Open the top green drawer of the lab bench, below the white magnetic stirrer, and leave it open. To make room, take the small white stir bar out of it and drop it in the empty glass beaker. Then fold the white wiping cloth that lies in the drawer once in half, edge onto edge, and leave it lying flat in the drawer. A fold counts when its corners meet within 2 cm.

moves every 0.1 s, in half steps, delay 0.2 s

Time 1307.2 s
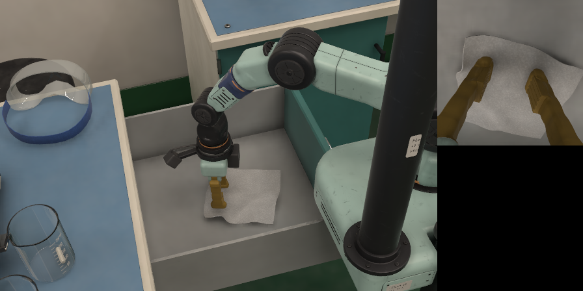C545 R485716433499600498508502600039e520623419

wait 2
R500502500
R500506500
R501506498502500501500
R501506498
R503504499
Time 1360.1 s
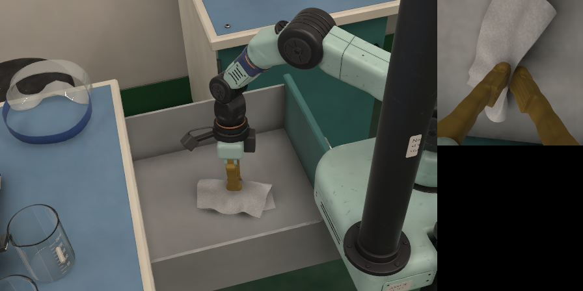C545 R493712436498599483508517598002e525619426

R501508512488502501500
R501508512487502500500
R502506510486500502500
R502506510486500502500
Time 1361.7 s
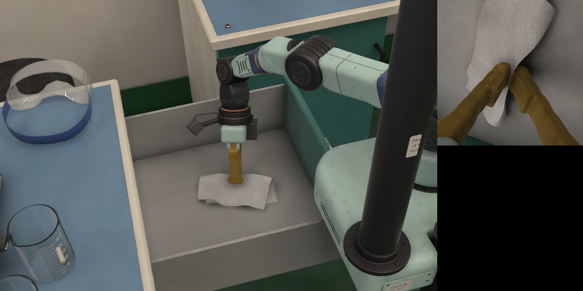C545 R493716442495591460508541591002e529638435

hold
hold
hold
hold
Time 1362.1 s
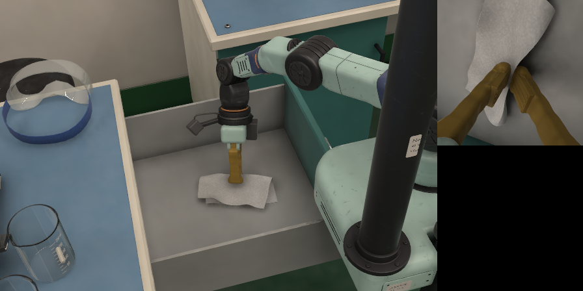C545 R493716442495591460508541591002e529638435

hold
hold
hold
hold
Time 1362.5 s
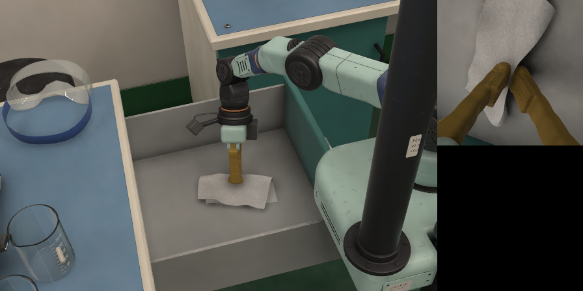C545 R493716442495591460508541591002e529638435

hold
hold
hold
hold
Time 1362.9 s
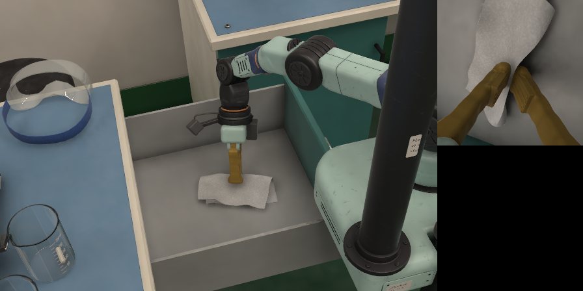C545 R493716442495591460508541591002e529638435

hold
R498498499503498499507
R496498498507498499514
R497498501514500498500
R501500503521500499522
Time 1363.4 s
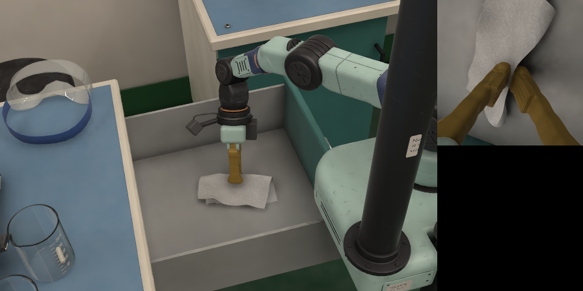C545 R493716442496592461507539592002e528638435

R501498507525500499500
R502498510528500498508
R500498509528500498500
R500496509526500497500
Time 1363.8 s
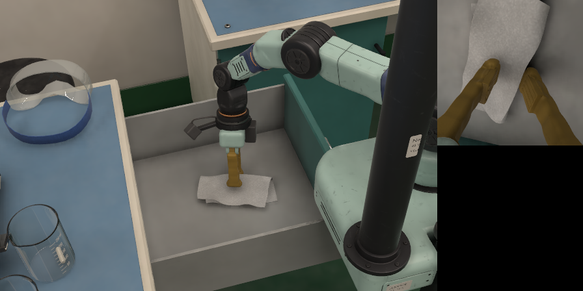C545 R493715443496597475508525597029e527629433

R501490507521500497500
R500484504519500498500
R499480502514500498500
R498478499508500497505
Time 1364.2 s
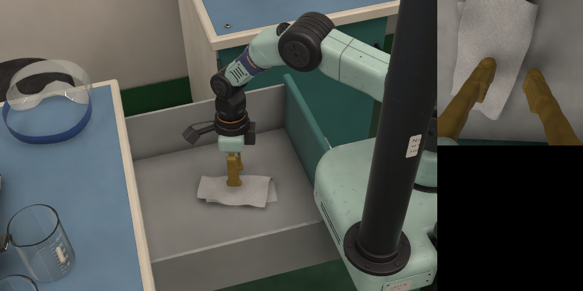C545 R493714445498600492508508599032e525622428

R500478500505500498500
R502480501
R502486501502500501500
R502496501500500500505
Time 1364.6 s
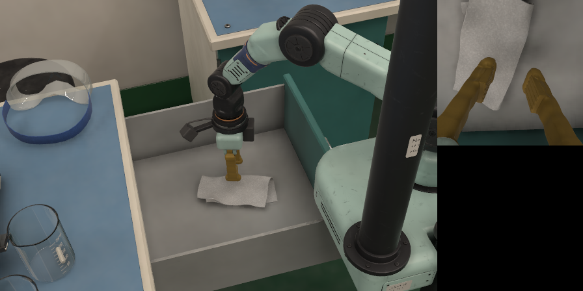C545 R493709445499600499508501600032e525617425

R500500500500500500505
R500500500500500500505
R500500500500500500497
hold
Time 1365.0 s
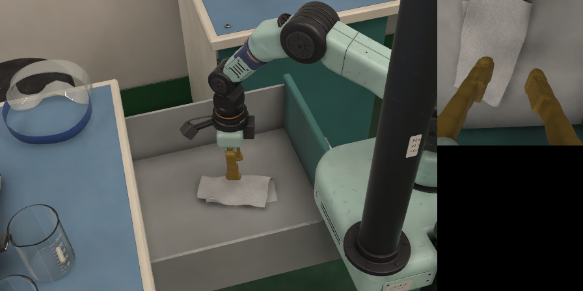C545 R493708445499600499508501600037e525616425

hold
R500498500500500500507
hold
hold
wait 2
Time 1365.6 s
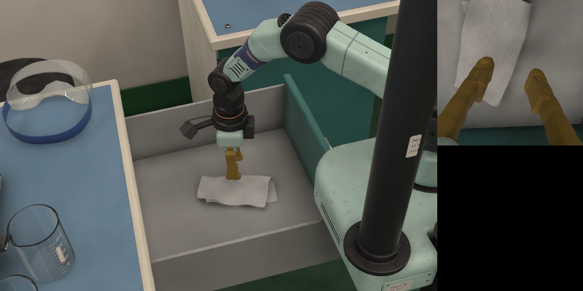C545 R493708445499600499508501600035e525616425

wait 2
R500500500500486500503
R500500500500472500503
R501498498500464500494
R501498498500464500493
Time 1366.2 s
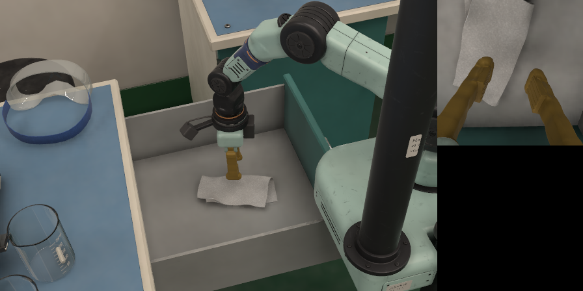C545 R493708445499600499501501600037e525616425

R501500498500464500500
R498500499500464500500
R498500499500464500500
R498500499500466500500
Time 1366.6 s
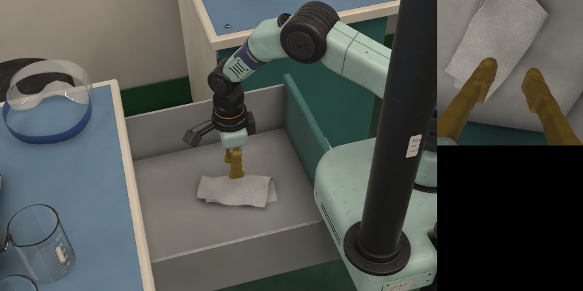C545 R493708445499600499475501597030e525616425

R501500498500466500500
R501500498500464500497
R499498497500464500507
R499498497500466500500
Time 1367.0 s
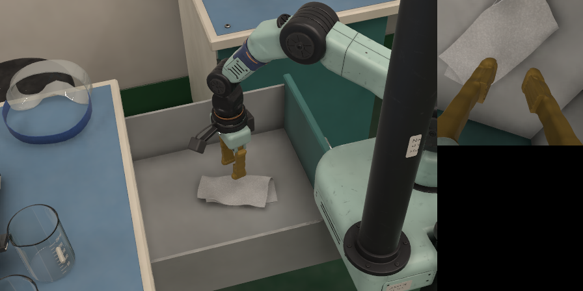C545 R492708445500600499451501587030e525616425

R500500500500466500500
R501500498500464500505
R501500498500464500500
R501500498500466500500
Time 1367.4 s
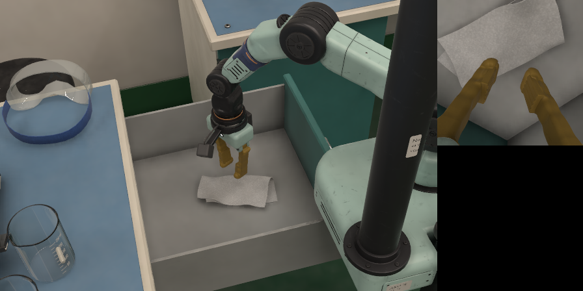C545 R492708444500600499431501572027e525616424

R501500498500466500500
R501500498500466500505
R499500497500464500500
R498502499500464500500
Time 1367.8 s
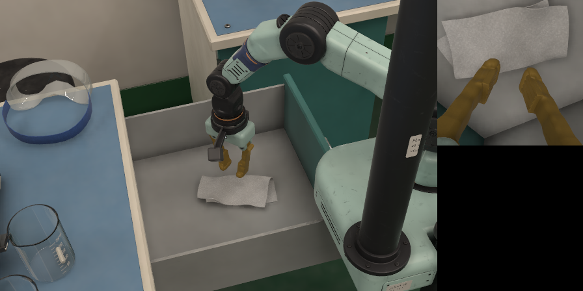C545 R492708444500600499415501552023e525615424

R500500500499466502500
R501498498499466502500
R501498498500466500500
R501498498500466500503
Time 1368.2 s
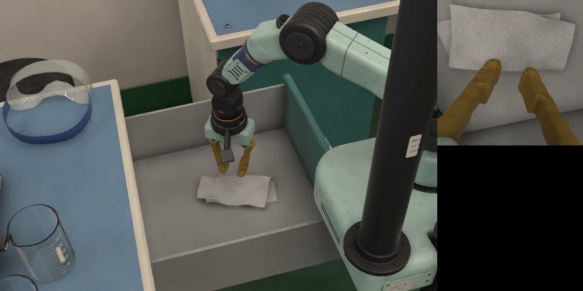C545 R492708443500600499404500529022e525615424

R501500498500478500500
hold
R502500501500500500496
hold
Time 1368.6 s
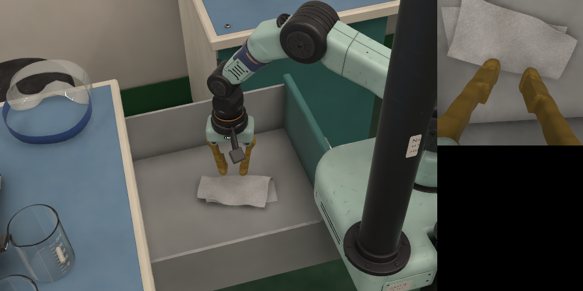C545 R492708443500600499400500509025e525615424

hold
hold
R500500500500500500505
hold
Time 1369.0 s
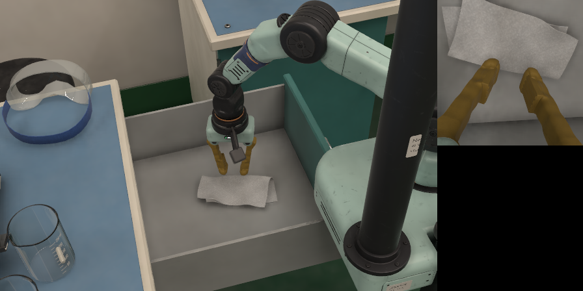C545 R492708443500600499400500510025e525615424

hold
R504504502500498500500
R508510506500496500496
R509514509500496500500
R509514509500496500494
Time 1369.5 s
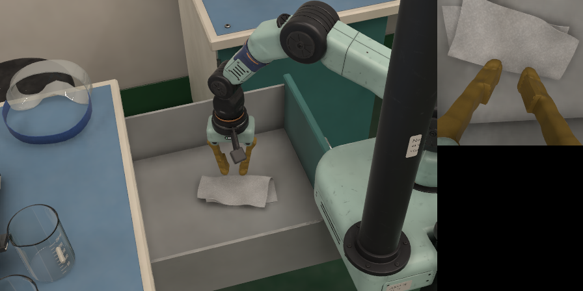C545 R492709443500600499400500509020e525615424

R509514509500496500504
R507514508500496500500
R505514504500496500500
R502516501
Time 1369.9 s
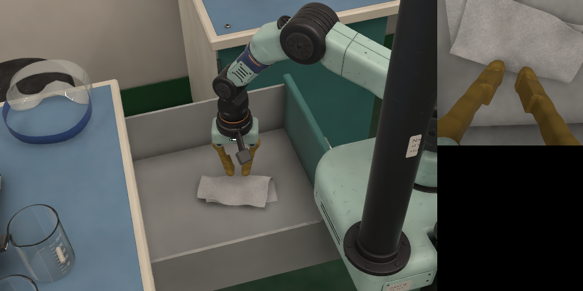C545 R494712445500600499400501506014e525617426

R500516500
R500514500
R500508500
hold
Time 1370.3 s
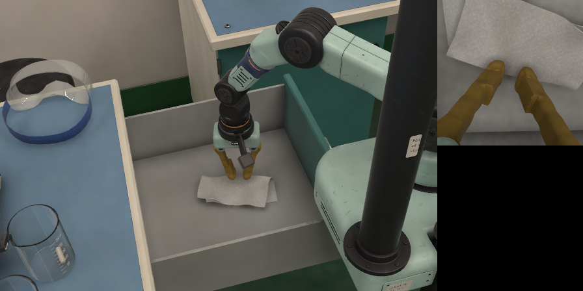C545 R495715445501600499400501504014e525619426

hold
hold
R499502502
R497504501
R496504500
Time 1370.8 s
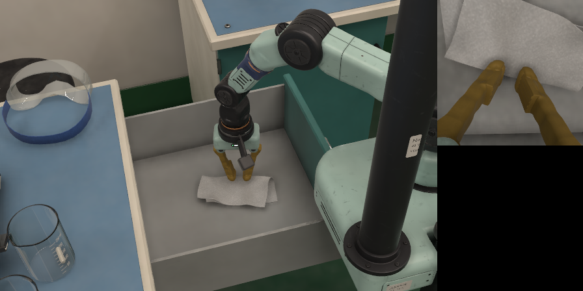C545 R495716446500600499400500504014e525620426

R498502499
R500502500
R500504500
R500504500
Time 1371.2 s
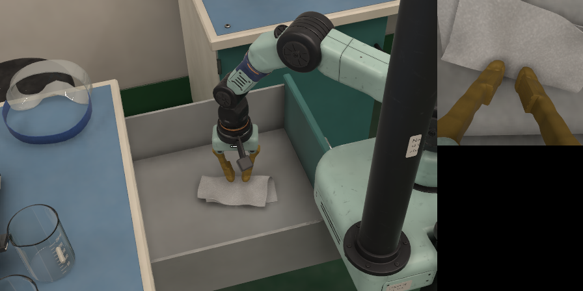C545 R494717446501600499400501504014e524621426

R500504500
hold
R499502502
R499504502
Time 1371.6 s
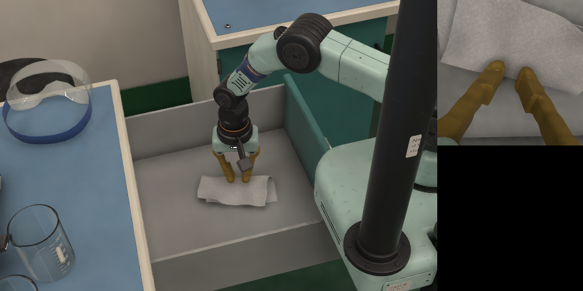C545 R494717446500600499400501504014e524622427

R500504500
R501504498
R501504498
R500504500
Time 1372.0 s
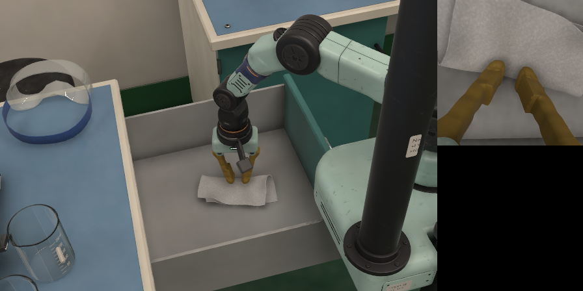C545 R494718446501600499400501504014e524622427

R500504500
R500506500
R500500500
hold
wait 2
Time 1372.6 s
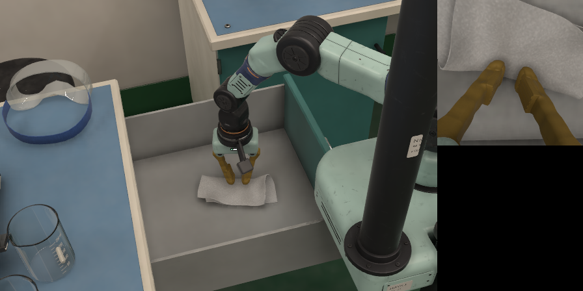C545 R494718446500600499400500504014e524623427

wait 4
R500502500502502501507
hold
R500502500500500500500
hold
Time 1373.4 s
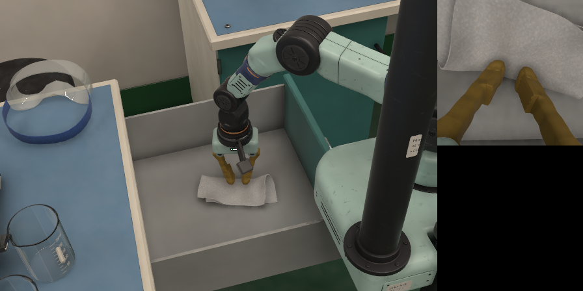C545 R494719446500600499400500505014e524623427

hold
hold
R500502500500500500508
hold
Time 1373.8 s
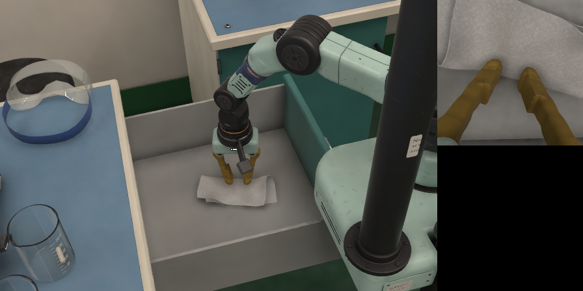C545 R494718446500600499400500505021e524622427

hold
hold
R500502500500500500507
hold
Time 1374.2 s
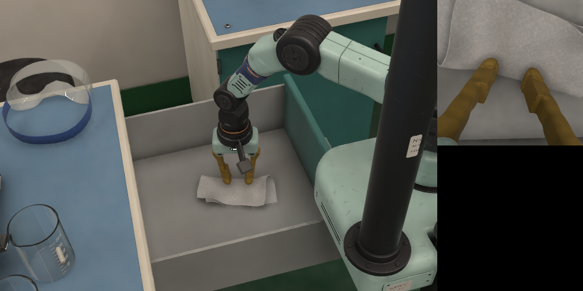C545 R494718446500600499400500505028e524622427

hold
hold
R502502501500500500508
hold
hold
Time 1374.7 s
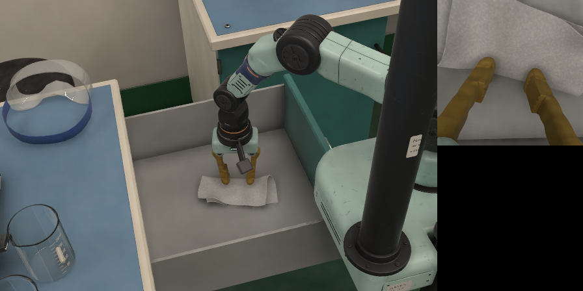C545 R494718446500600499400500505035e524622427

hold
R500502500500500500507
hold
R500504500
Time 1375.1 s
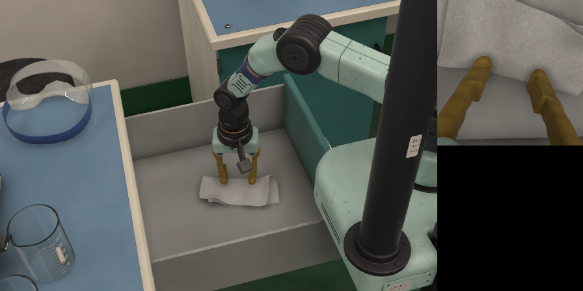C545 R494718446500600499400500505046e524622427

hold
R500502500500500500508
hold
hold
hold
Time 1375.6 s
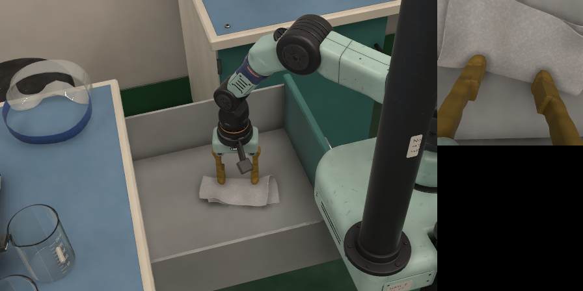C545 R494718446500600499400500505056e524622427

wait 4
R500502500500500500507
R500504500
R500504500500500500514
hold
hold
R500502500
R500502500500500500508
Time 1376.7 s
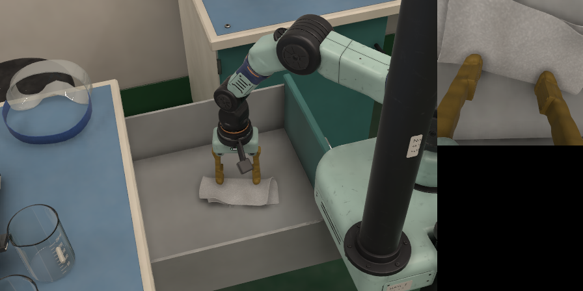C545 R494718446500600499400500505068e524622427

hold
hold
hold
R500502500500500500507
hold
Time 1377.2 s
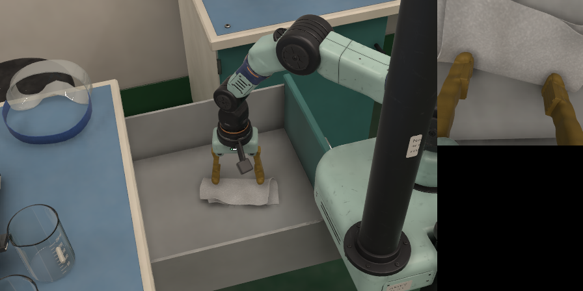C545 R494718445500600499400500505077e524622427

R500502500500500500507
hold
R500502500500500500508
hold
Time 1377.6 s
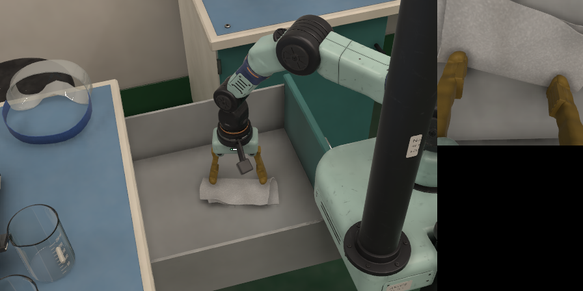C545 R494718445500600499400500505091e524623427

hold
hold
R500502500
hold
hold
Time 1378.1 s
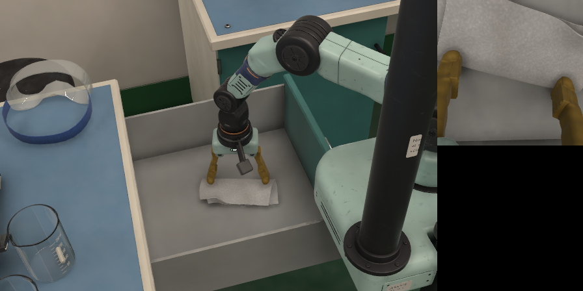C545 R494719445500600499400500505099e524623427

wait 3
R502494501
R502486501
R500482500
R499482497498500499495
